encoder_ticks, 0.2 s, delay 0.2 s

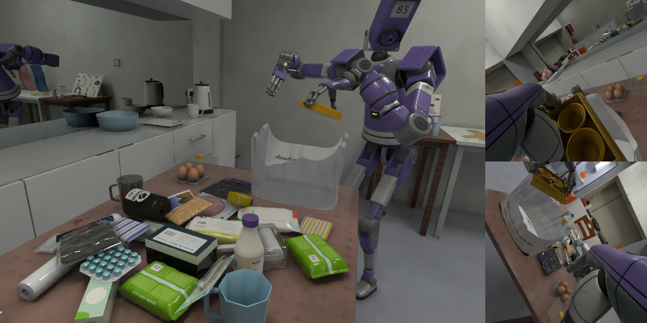R joints 82 85 -45 127 84 -56 -18, 467 -279 334, 38 -17 -91, 58 81 9, 96, tips 15 -12 123, 21 106 124, 4 106 125, -13 107 122. L joints 68 27 -35 133 20 -100 41, 507 79 314, 33 -6 -94, -93 16 -34, 96, tips 16 21 119, 21 -112 121, 4 -110 124, -13 -109 121. Torso joints 446. Base. Camera 1364 905 465, -50 -81 -31, -85 52 4
2984,3016,1540,3488,3009,1416,1843,96,15,-12,123,21,106,124,4,106,125,-13,107,122,2824,2351,1654,3556,2278,910,2512,96,16,21,119,21,-112,121,4,-110,124,-13,-109,121,446,0,0,2048

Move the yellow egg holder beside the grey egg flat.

2984,3016,1540,3488,3009,1417,1844,96,15,-12,123,21,106,124,4,106,125,-13,107,122,2824,2351,1655,3557,2278,909,2512,96,13,9,122,21,-102,126,4,-103,125,-12,-103,123,446,0,-6,2052
